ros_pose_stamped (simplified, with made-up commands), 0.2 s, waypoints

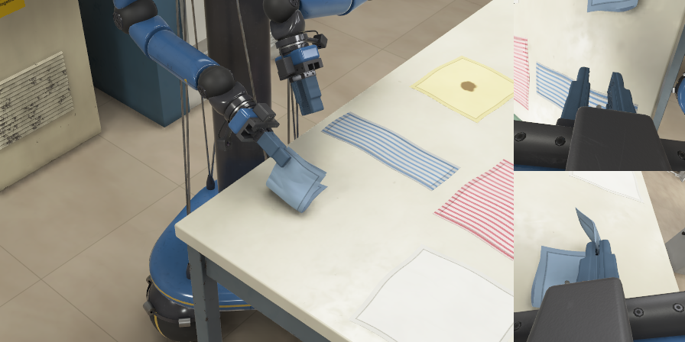R 483 83 947, 74 59 -33, 66 -54 52, 2. L 338 149 964, 58 25 -78, -59 -53 -61, 23. Camera 1798 11 2015, -77 1 -64, 4 100 -3
right_pose: {position: {x: 0.4828, y: 0.0826, z: 0.9472}, orientation: {x: -0.660, y: -0.480, z: -0.578, w: 0.025}}
right_gripper: {position: 0.0023}
left_pose: {position: {x: 0.3383, y: 0.1486, z: 0.9641}, orientation: {x: -0.846, y: 0.416, z: -0.217, w: 0.252}}
left_gripper: {position: 0.0235}

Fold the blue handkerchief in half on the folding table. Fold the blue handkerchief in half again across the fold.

right_pose: {position: {x: 0.4635, y: 0.0946, z: 0.9370}, orientation: {x: -0.586, y: -0.570, z: -0.572, w: -0.072}}
right_gripper: {position: 0.0000}
left_pose: {position: {x: 0.3383, y: 0.1484, z: 0.9641}, orientation: {x: -0.846, y: 0.416, z: -0.217, w: 0.252}}
